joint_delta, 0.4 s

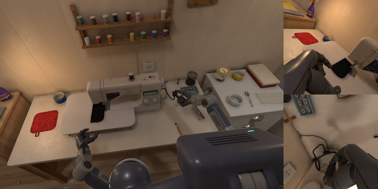R joints 27 43 -48 80 51 -59 152, 658 -54 934, 68 73 -1, 5 -6 -100, 17, tips 15 26 124, 15 71 125, 6 45 63, -10 44 55, -22 42 51. L joints -33 -7 100 119 53 -68 31, 378 462 952, 81 -34 -47, -39 -92 1, 32, tips 16 -14 125, 15 -79 126, 7 -44 74, -10 -41 66, -22 -39 59. Torso joints 546. Base. Camera -22 157 1749, 64 2 -77, -1 -100 -4

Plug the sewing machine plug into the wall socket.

R501496500509490499512485t503523493i504478494m500500500r500500500l500500500 L500500500500500500500501t500500500i500500500m500500500r500500500l500500500
